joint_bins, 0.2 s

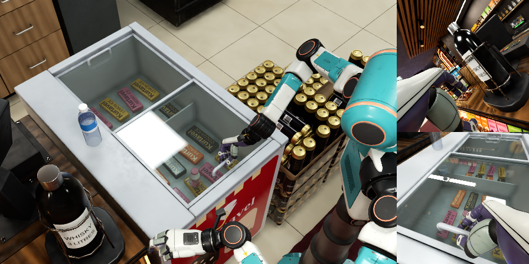R joints 28 67 -68 122 16 -54 134, 409 -226 314, 20 56 -80, 67 -68 -31, 1, tips 15 44 120, 21 64 122, 5 57 123, -12 55 118, -29 63 108. L joints 48 54 -60 118 -2 -65 75, 591 205 528, 57 4 -82, -82 -7 -57, 55, tips 16 -12 122, 24 -82 123, 6 -82 123, -9 -31 78, -18 -32 70. Torso joints 566. Camera 466 677 1683, 3 -61 -79, -100 -4 -1

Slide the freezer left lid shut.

129 130 128 129 129 128 127 0 128 128 128 128 128 128 128 128 128 128 128 128 129 127 127 128 128 128 128 128 128 128 150 128 128 128 128 128 128 128 128 128 128 128 128 128 128 128 128
